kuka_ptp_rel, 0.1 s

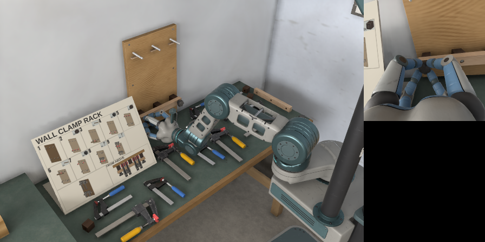R joints -71 52 74 89 14 -68 159, 731 323 122, 97 23 -8, 7 -57 -82, 23, tips 0 -20 157, 20 0 157, 0 22 157, -22 0 158. Torso joints 555. Base. Camera -412 940 1119, 65 -45 -61, -57 -82 0

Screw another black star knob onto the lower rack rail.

PTP_REL {A1 0.11, A2 0.37, A3 -0.13, A4 0.14, A5 -1.76, A6 -0.05, A7 1.93}
GRIP(8.4)
